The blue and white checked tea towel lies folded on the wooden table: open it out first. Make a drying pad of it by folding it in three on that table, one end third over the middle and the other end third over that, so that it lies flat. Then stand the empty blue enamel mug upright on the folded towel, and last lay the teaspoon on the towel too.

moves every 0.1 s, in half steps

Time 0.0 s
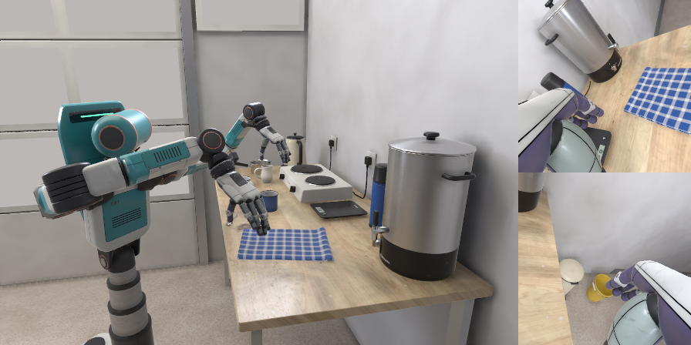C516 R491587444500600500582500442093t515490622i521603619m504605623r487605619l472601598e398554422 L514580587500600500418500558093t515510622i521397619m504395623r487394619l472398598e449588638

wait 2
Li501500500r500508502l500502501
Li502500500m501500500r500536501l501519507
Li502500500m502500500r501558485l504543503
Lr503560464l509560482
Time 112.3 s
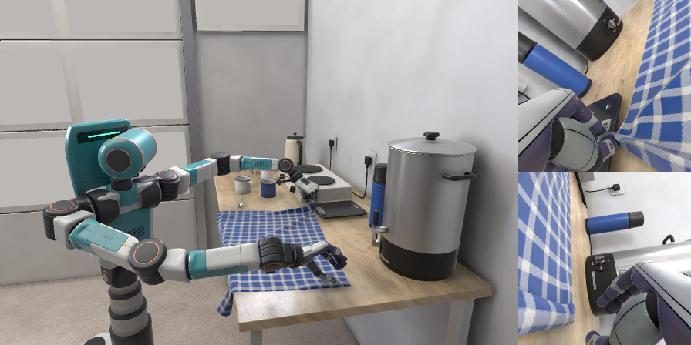C516 R553634460574565484550463578032t515524622i521571623m504571623r488572619l472573608e426615447 L559640600525597500431518570000t518451620i516439622m507466572r492472564l483469557e453596635

R483476492504510509500t500499500i500502500m500502500r500501500l500502500 L498496501
R465458485508520518500t500496500i500504500m500504500r500504500l500504499e472446436 L496494500t500485490i503520493m500501501r499499502l500500502
R454450479510524522500 L493490499t498512500i501498500m500500508r499498508l500500508
R454454479512526523500r500502500 L496488500t497529502i499483501m500498513r499499507l499499512
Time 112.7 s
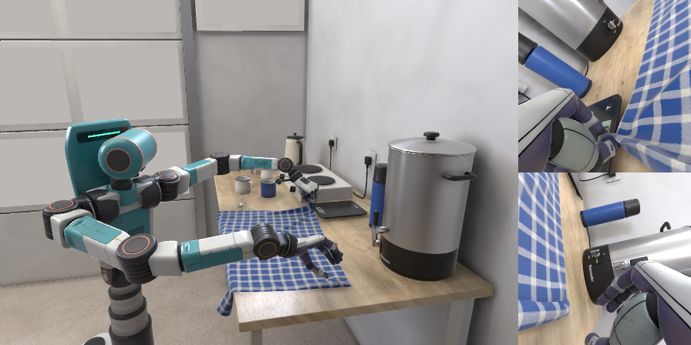C516 R546627457564574479562466570039t515521622i521574623m504575623r488575619l472577607e422605436 L558639600525597500431517570000t518454620i516440622m506467574r492471568l483469559e452596635

R457456482512526523500 L496490500t498527502i499479501l500500507
R459460481512526523500 L495486498t498524501m500498507r500499503l500500503
R460468483514528518500 L490468482500504500500t499512500i500494500m500499503r500499503l500499502
R461478484516530513500 L486448463500508500500t499505500m500499502r500499503l500498504
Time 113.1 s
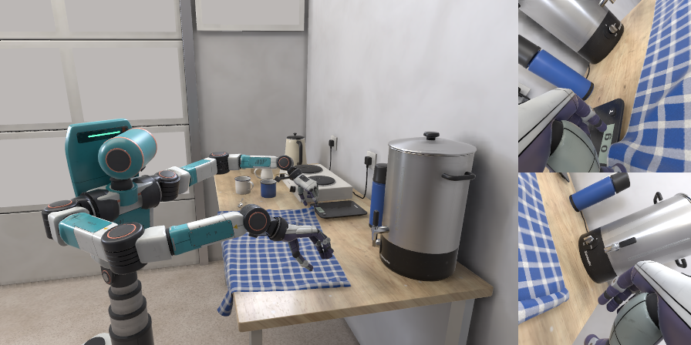C516 R537619452547585475580471553040t515520622i521575623m504575623r488576619l472577607e417595430 L557635599524597500431517571027t515484622i515420623m507464586r491470575l482469566e452595636

R463488485517530508500 L484448444499510498500r500499503l500499502
R465494485516530506500 L485460437498512496500l500499502
R466496487516530506500 L489476429500514496500l500500502
R464498487516530506500 L492486421500514496500l500500502
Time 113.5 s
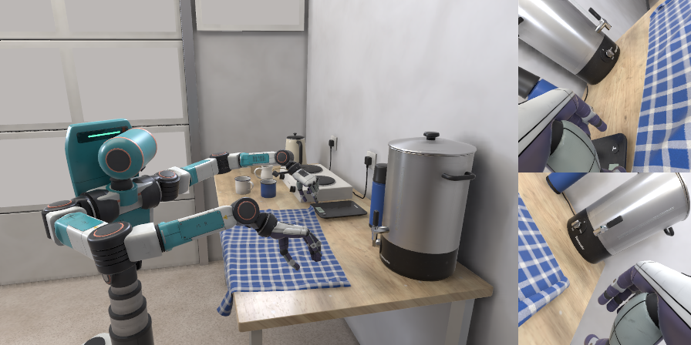C516 R529618449537590476591471529040t515520622i521575623m504575623r488576619l472577607e413592425 L554626585527596497438519576029t515485622i515419623m507464586r491469578l482468569e454595635

R463498485516532506500e482486484 L491492414499514494500
R466498487516532506500 L491494414498514494500
R466498487516530506500 L492494416498514494500
R466498487516530506500 L492496416499514494500
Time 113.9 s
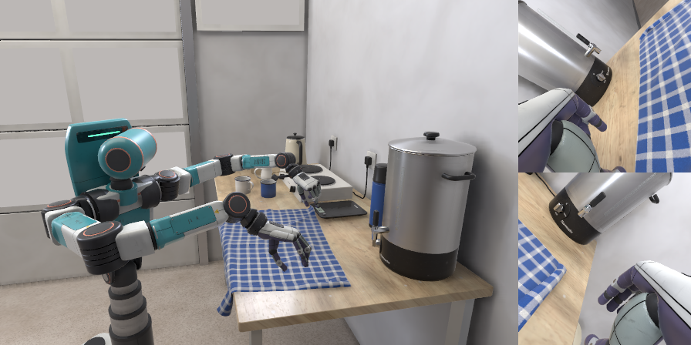C516 R521618446527594480596473504040t515520622i521575623m504575623r488576619l472577607e409590421 L553625566530595494448522582029t515485622i515419623m507464587r491468578l482468570e459597631

R465498485516530506500 L491496414499514494500
R464498487516530506500 L490494417497514493500
R465500485516530506500 L492494416497514493500
R466500487516530506500 L492494416499514494500
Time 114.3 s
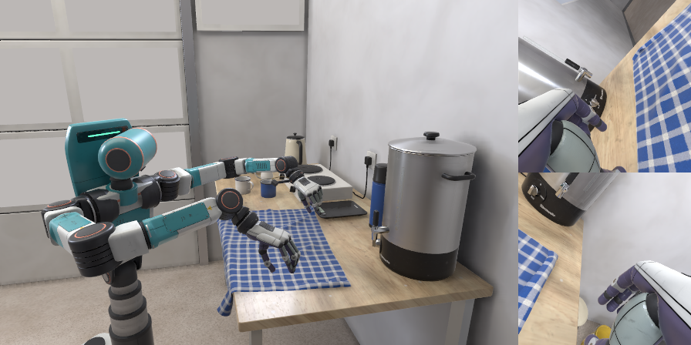C516 R513618443519597486595478478040t515520622i521575623m504575623r488576619l472577607e406589418 L552624547534593489458525587029t515485622i515419623m507464587r491468578l482468570e466599625

R468502492517532504500e491492493 L492494416499514494500
R470504496515532500500 L492496416499514494500
R472508501514532496500 L492500416498512494500
R475510502512532493500 L494502415498512494500e532508458
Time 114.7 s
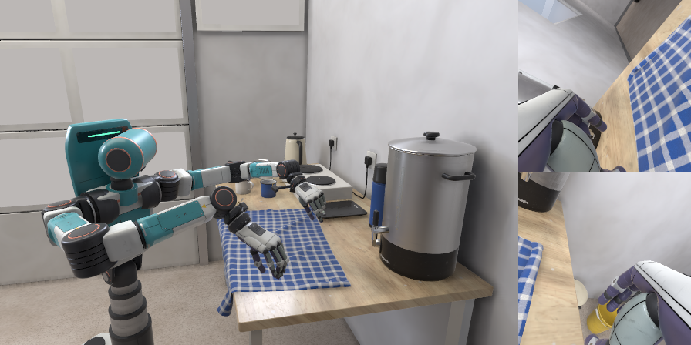C516 R506619442517598494587482453040t515520622i521575623m504575623r488576619l472577607e404589417 L551623528537592485468527591029t515485622i515419623m507464587r491468578l482468570e474602616

R476510504510532493500 L496506417498512494500e531508456
R476510504511532495500 L499510418498512494500e531510452
R476512506513532494500 L502516419498512494500e531512447
R476510506512532493500 L501514417497512493500e529512446
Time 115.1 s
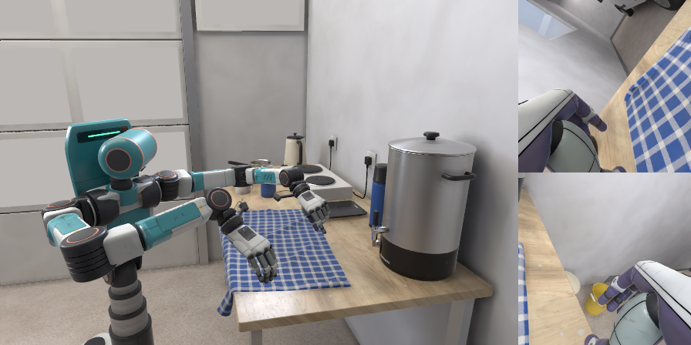C516 R501622443521598498571483432040t515520622i521575623m504575623r488576619l472577607e403591416 L551626510539590481478529593029t515485622i515419623m507464587r491468578l482468570e481604606

R476512504512532493500 L501514417497510493500
R476512504512532493500 L502516419498510494500
R476512506511532495500e500498500 L501516417498512494500
R475510507511532495500e503494503 L501514417498512494500
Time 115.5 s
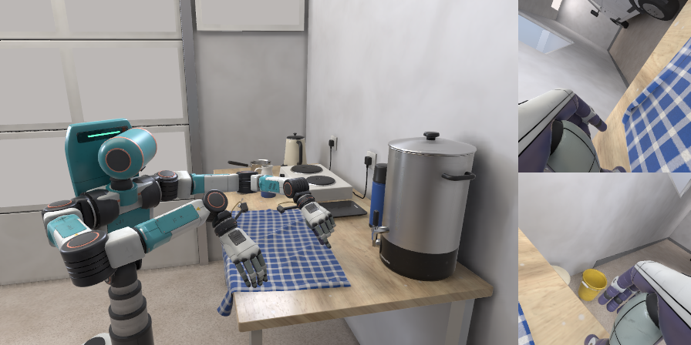C516 R496624444526596502552487415040t515520622i521575623m504575623r488576619l472577607e403593416 L552629491541588476488532594029t515485622i515419623m507464587r491468578l482468570e487608592

R475510507512532493500e500502500 L500514419498510494500
R476512504512532493500 L500514419498510494500
R476510504513532494500 L501516417498512494500
R476510506511530495500 L502516420498510494500
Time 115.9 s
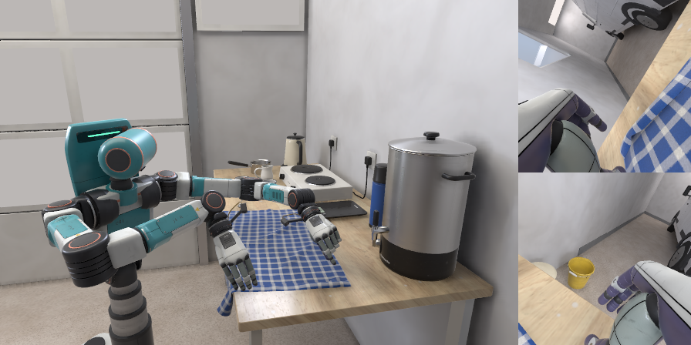C516 R491627445532595504528494404040t515520622i521575623m504575623r488576619l472577607e404594416 L552633473541586471497533594029t515485622i515419623m507464587r491468578l482468570e491610577

R485506505507518497500 L500508450498506494500
R494502502502506499500 L497500484
hold
hold
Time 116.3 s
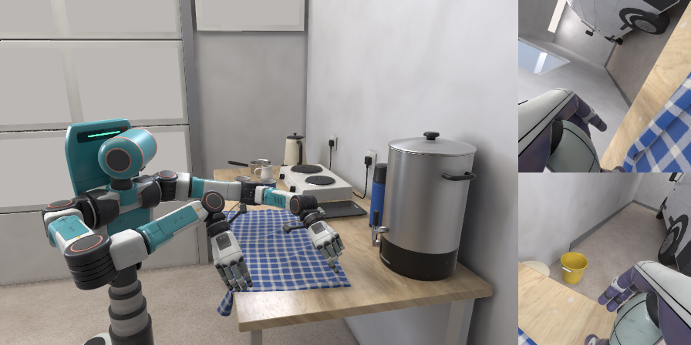C516 R489628446534594504520496402040t515520622i521575623m504575623r488576619l472577607e404596416 L553634466542585469500534594029t515485622i515419623m507464587r491468578l482468570e491612571

hold
hold
L500498500
L502498499
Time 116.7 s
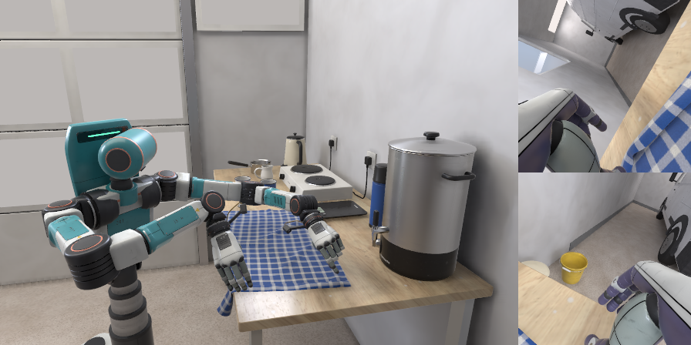C516 R489628445534594504520496402040t515520622i521575623m504575623r488576619l472577607e404596416 L553634466543585469500534594029t515485622i515419623m507464587r491468578l482468570e491612571

hold
hold
hold
L497514493
L495528485
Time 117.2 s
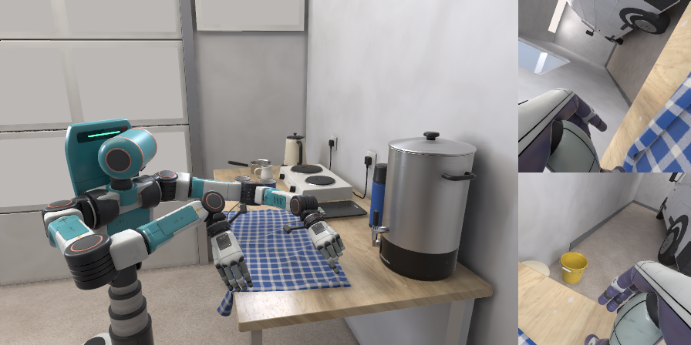C516 R489628445534594504520496402040t515520622i521575623m504575623r488576619l472577607e404596416 L553635465543585469500534594029t515485622i515419623m507464587r491468578l482468570e491612570

L496532482e501508487
L497526484
L497514484
L499506483
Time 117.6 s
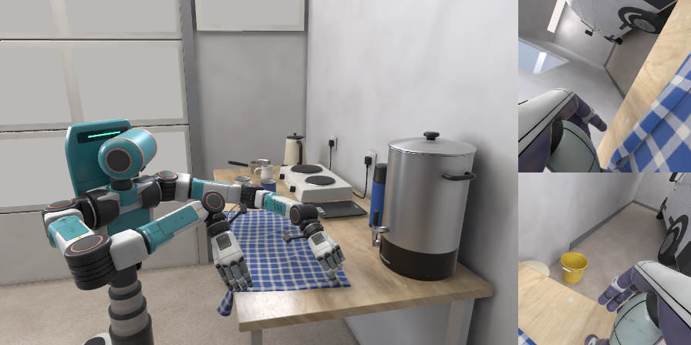C516 R489628445534594504520496402040t515520622i521575623m504575623r488576619l472577607e404596416 L552641461542585469500534594029t515485622i515419623m507464587r491468578l482468570e491614567

L499500483
L499498483
L498492481
L498486481
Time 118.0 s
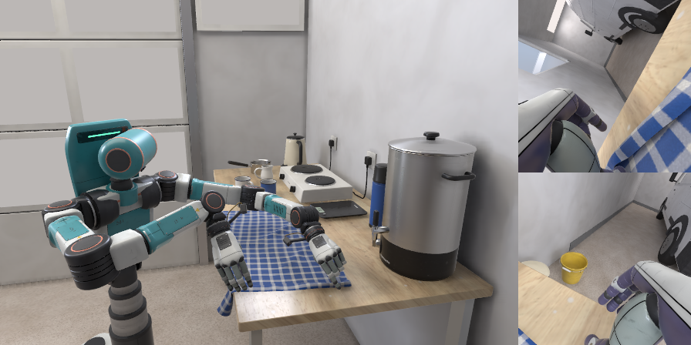C516 R489628445534594504520496402040t515520622i521575623m504575623r488576619l472577607e404596416 L552641457542585469500534594029t515485622i515419623m507464587r491468578l482468570e491614563

L498484481
L498488479
L500494474
L500498470
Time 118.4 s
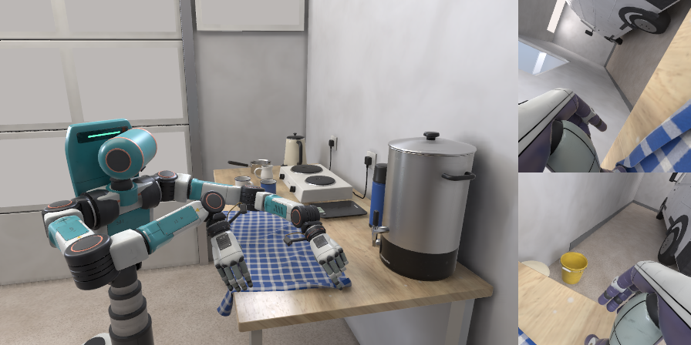C516 R489628445534594503520496402040t515520622i521575623m504575623r488576619l472577607e404596416 L552638452542585469500534594029t515485622i515419623m507464587r491468578l482468570e491613558

L499500468
L498500466
L499492477
L500478489
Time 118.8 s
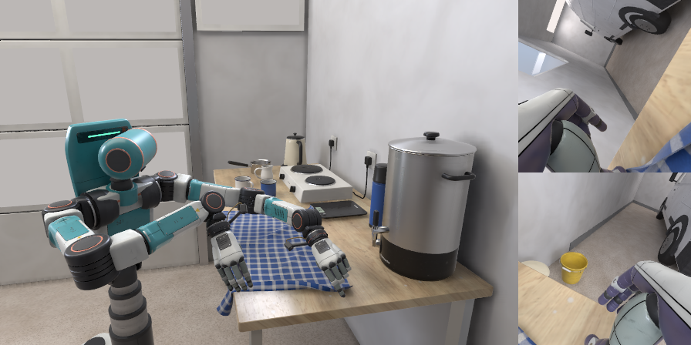C516 R489628445534594504520496402040t515520622i521575623m504575623r488576619l472577607e404596416 L552638446542585469500534594029t515485622i515419623m507464587r491468578l482468570e491612551

L504464505
L506460513
L505474511
hold
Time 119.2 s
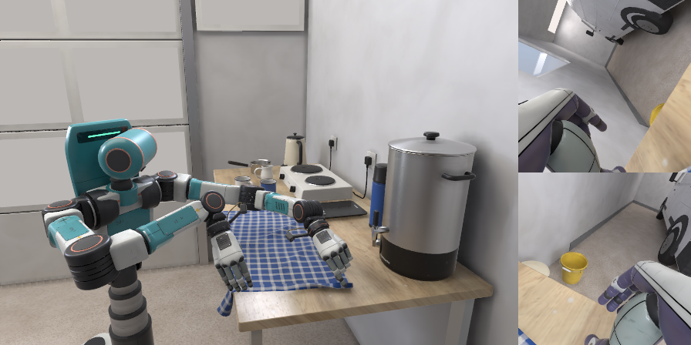C516 R489628445534594504520496402040t515520622i521575623m504575623r488576619l472577607e404596416 L553631447543585469500534594029t515485622i515419623m507464587r491468578l482468570e491609552

L498500501
hold
hold
hold
hold
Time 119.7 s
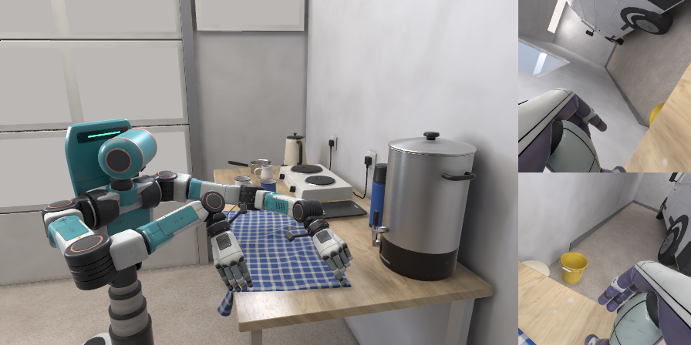C516 R489628445534594504520496402040t515520622i521575623m504575623r488576619l472577607e404596416 L553631447543585469500534594029t515485622i515419623m507464587r491468578l482468570e491609552

L509508520511500504500i500502500
L518518540524498509500t501496500i500505500e502476495
L519520544528496510500
L518520540528496510500t500497500i499505500
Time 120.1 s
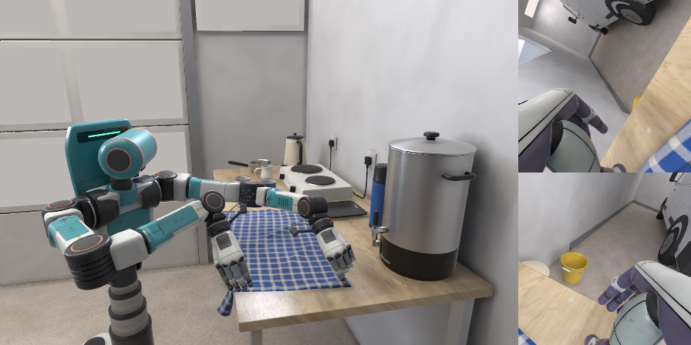C516 R489628445534594503520496402040t515520622i521575623m504575623r488576619l472577607e404596416 L556636455538591484497518598023t515482622i515424623m507464587r491468578l482468570e491606551

L518522536528496510500t500498500i500503500
L515524530526496509500
L509524520518496507500t500498500
L506524513511498506500t500498499i500503500
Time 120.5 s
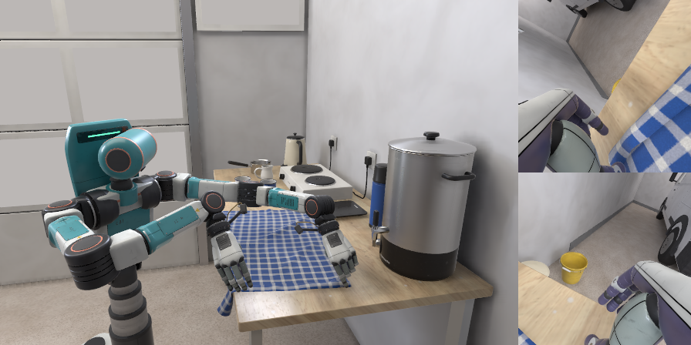C516 R489628445534594504520496402040t515520622i521575623m504575623r488576619l472577607e404596416 L559641462531595500494502600020t515480622i515426623m507464587r491468578l482468570e491603545

L502524506i499500500
L499522503502500499500t500499500i500499500
L499512503
L501508502i500499500
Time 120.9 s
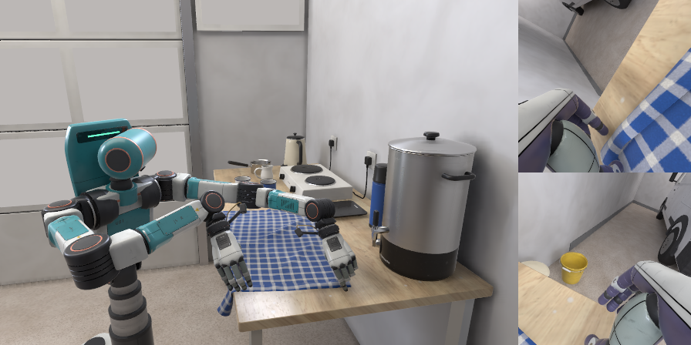C516 R489628445534594504520496402040t515520622i521575623m504575623r488576619l472577607e404596416 L559644462531595502494500600019t514478622i515426623m507463587r491468578l482468570e490604545

hold
Lt501501501
Lt501499501i500503500
L502504506t501496500i500506500
L501504508t501495500i500506500
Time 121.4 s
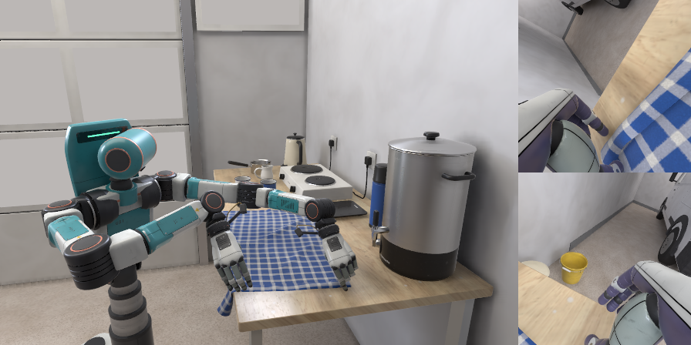C516 R489628445534594504520496402040t515520622i521575623m504575623r488576619l472577607e404596416 L559644462531595502494500600016t514477622i515429623m507463587r491468578l482468570e490604545

L501502508i500506499
L501502508t500496500i500506499
L499502507t500497500
L499502507t500497500i500500501
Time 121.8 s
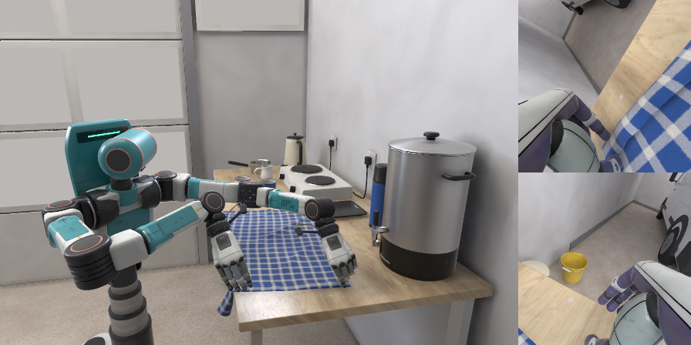C516 R489628445534594504520496402040t515520622i521575623m504575623r488576619l472577607e404596416 L559644464531595502494500600007t515472621i516436622m507463587r491468578l482468570e491605547

L501502506t500497500
L501502506t500497501i500500501
L499502507i500503500
L499502507t500497500i501505499
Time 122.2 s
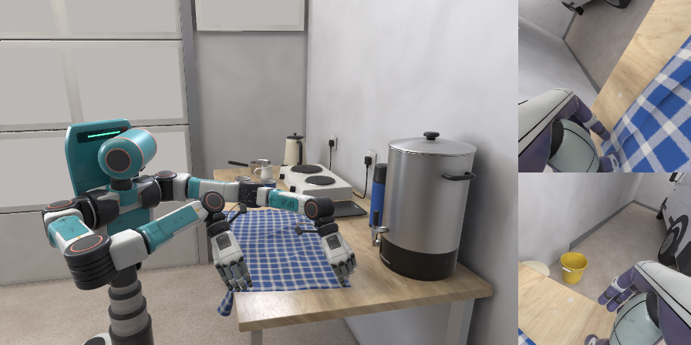C516 R489628445534594504520496402040t515520622i521575623m504575623r488576619l472577607e404596416 L559644465531595502494500600002t515467622i516436622m507463587r491468578l482468570e491605548

L501502506t500496500i501505499
hold
L499502503i499497501
Lt500497501
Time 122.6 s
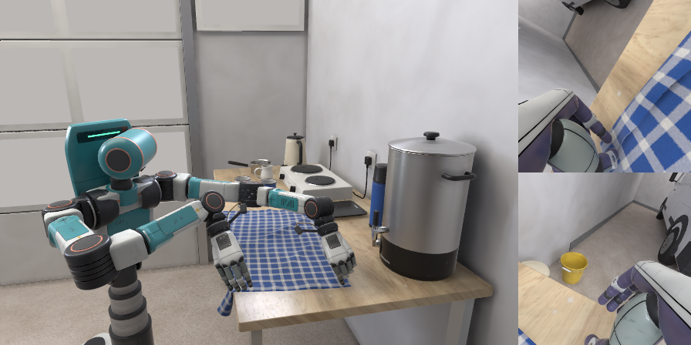C516 R489628445534594504520496402040t515520622i521575623m504575623r488576619l472577607e404596416 L559644466531595502493500600000t515463621i516440622m507463587r491468578l482468570e491605549

hold
Lt500496500i500502499
Lt500495499i500504499
Lt500494500i500501500
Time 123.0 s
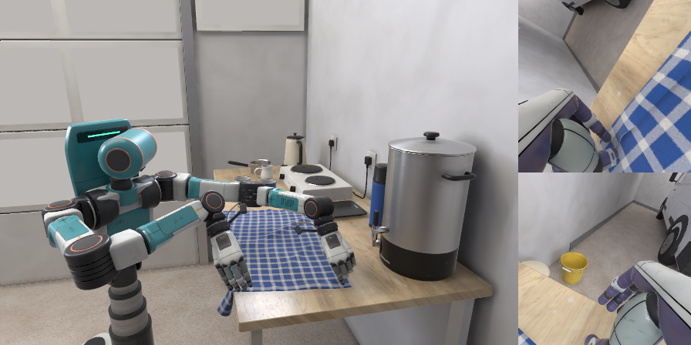C516 R489628445534594504520496402040t515520622i521575623m504575623r488576619l472577607e404596416 L559644466531595502493500600000t514461622i516439622m507463587r491468578l482468570e491605549

Li500496501
Lt501494500i500497501
L502502499t501493499i500501500
Lt500492498i500504499
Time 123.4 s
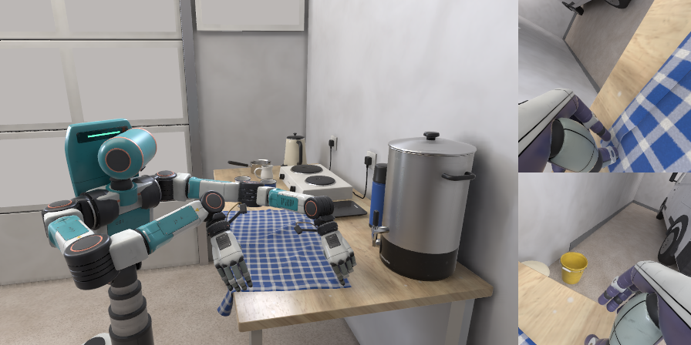C516 R489628445534594504520496402040t515520622i521575623m504575623r488576619l472577607e404596416 L559644466531595502493500600000t515460624i516437622m506462588r491468578l482468570e491605549

L500502500t500492498i500505499
L500500500
L499498498i500497501
L499494498i500499500
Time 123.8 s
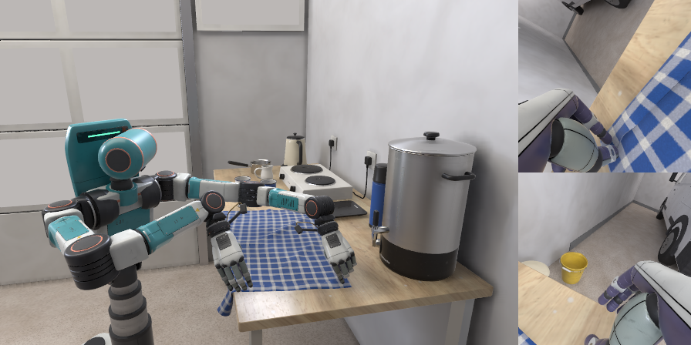C516 R489628445534594504520496402040t515520622i521575623m504575623r488576619l472577607e404596416 L559643466531595502493500600000t515459624i516441622m506462588r491468578l482468570e491605549

L499488498i501503499
L498484501i500503499
L498484501t499495498i499495501m500502499
L500488500t500496498
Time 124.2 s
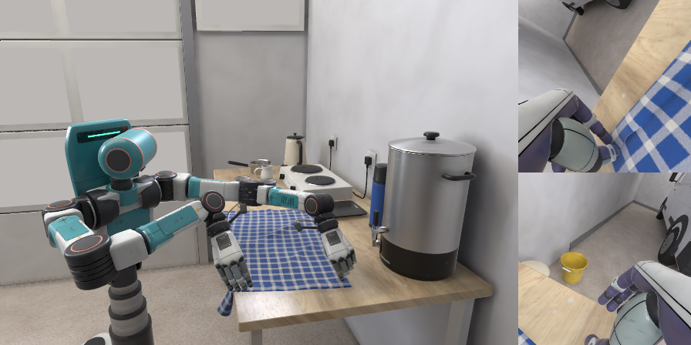C516 R489628445534594504520496402040t515520622i521575623m504575623r488576619l472577607e404596416 L559641466531595502494500600000t516459624i516441621m506462588r491468578l482468570e491604549

hold
Lt499497499i500501500
Lt499498499i501504500
hold
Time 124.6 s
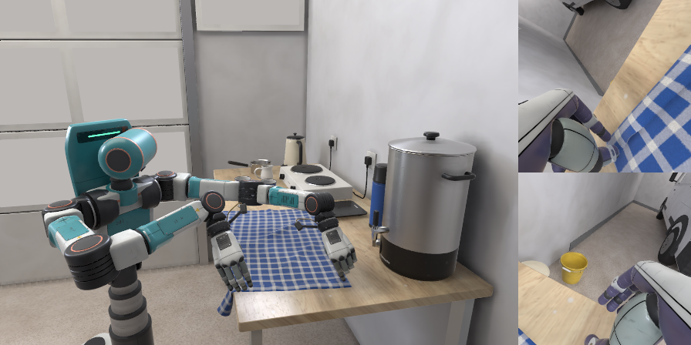C516 R489628445534594504520496402040t515520622i521575623m504575623r488576619l472577607e404596416 L559640466531595502494500600000t516459623i516438622m506462588r491468578l482468570e491603549

Lt499503500i500496500m500500503r500500501
Lt499518502i501485501m499488519r499496515l500499506
Lt500529502i502466499m498468532r497478535l497488524
Lt500540500i503465497m498449530r495445541l492460534
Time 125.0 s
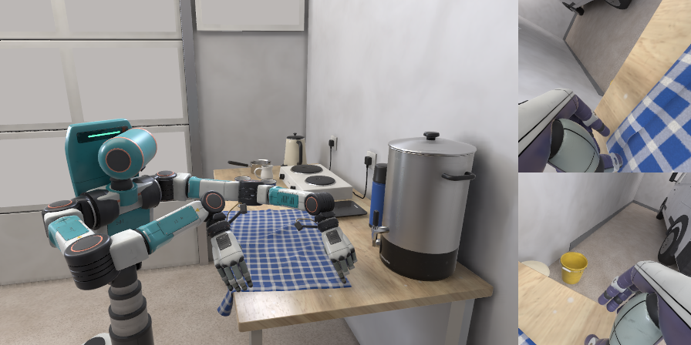C516 R489628445534594504520496402040t515520622i521575623m504575623r488576619l472577607e404596416 L559640466531595502494500600024t515475625i517423624m505450607r490463596l481466580e491603549

Lt500532497i503479497m499447516r497432524l490440522
Lt500520497i503488497r499451506l493450507
Lt500512497m500482499r501480498l498469495
Lt500505499r501492498l500487495
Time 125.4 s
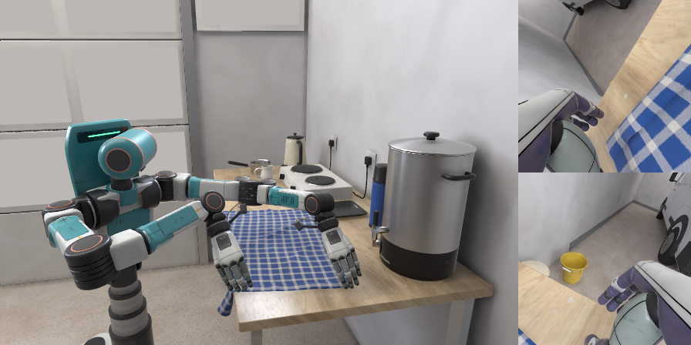C516 R489628445534594504520496402040t515520622i521575623m504575623r488576619l472577607e404596416 L559640466531595502494500600093t515507623i521398619m504398623r487398621l471405602e491603549

Lt500501499i501501500m500502500r500498499l501499500
L500500496t500495500i500505502m500507500r500503499l500506503
L500500491t500492500i500508502m500510500r500508499l500509504
L501500487502500499500t500490500i500508502m500511500r500510499l500509504
